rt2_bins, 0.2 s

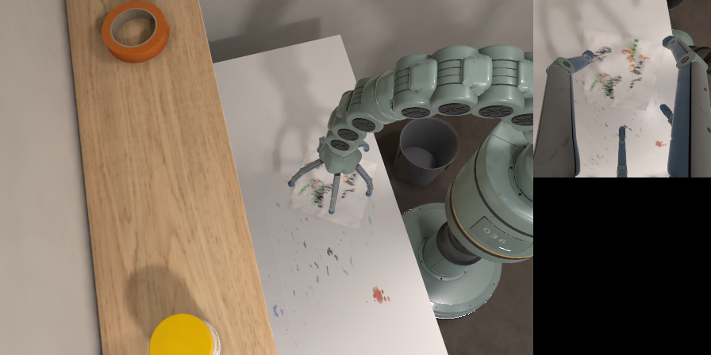R 197 -409 92, 0 0 -100, 53 85 0, 164, tips 0 -89 193, 106 -34 186, 52 72 193, -52 71 193, -111 -36 183. Camera 648 -246 1341, -27 -24 -93, -53 84 -6

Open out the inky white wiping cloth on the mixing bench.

0 128 128 128 128 128 128 0 128 124 127 136 125 122 130 130 127 126 130 128 125 127 126
